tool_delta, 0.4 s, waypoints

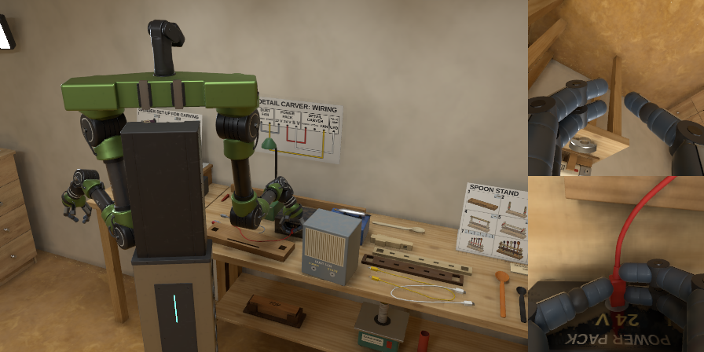R 123 1145 1868, -1 100 -1, -96 0 29, 6, tips 0 -11 127, 12 11 130, -12 13 131. L -770 993 1741, -4 95 31, -99 0 -14, 15, tips 0 17 145, 12 -16 146, -12 -16 146. Base. Camera 2030, 0 42 91, 100 0 0

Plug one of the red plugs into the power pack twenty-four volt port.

R500499500500500500524t500487502i500512500m500510500 L500500500500500500501t500500500i500500500m500500500 B500500500
